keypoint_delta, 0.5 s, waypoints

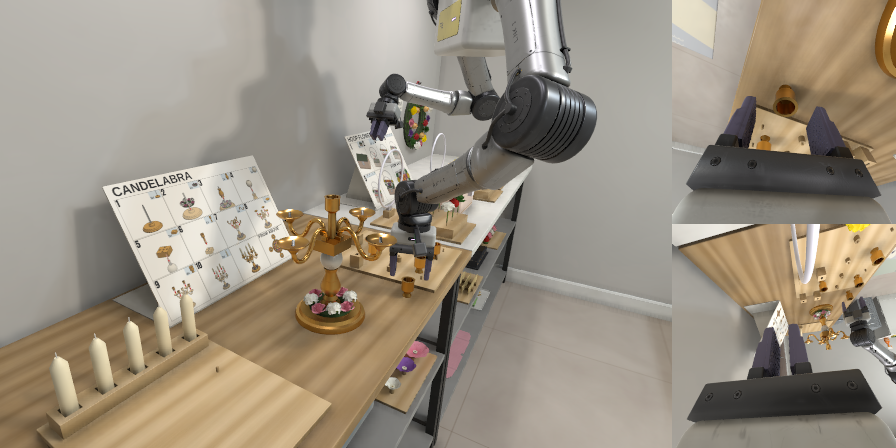R 138 172 1324, -29 82 -49, 85 0 -52, 15. L 177 407 817, 0 100 0, -97 0 24, 64. Base. Camera 473, 1 34 94, 100 -2 0

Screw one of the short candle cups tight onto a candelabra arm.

R500500500 L500504500500499501500499501 B500500500
